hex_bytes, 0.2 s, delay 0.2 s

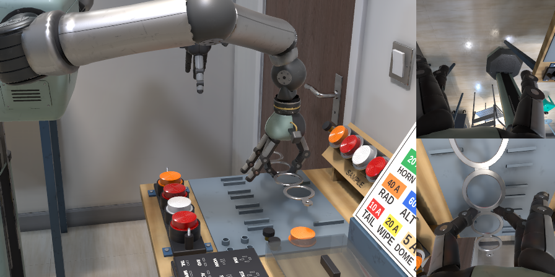R 180 550 1190, 1 100 0, -98 1 -21, 27, tips 0 -24 145, 23 89 140, 0 21 147, -23 89 140. L -28 451 1604, 0 100 0, 11 0 -99, 126, tips 0 76 145, 23 -100 131, 0 -74 147, -23 -100 131. Base. Camera 646, 0 37 93, 100 -1 0

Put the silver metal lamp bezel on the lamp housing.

7FAA657FE800800800E67800800800800800800800800800800800800800800800800800800000800800800800800800800800800800800800800800800
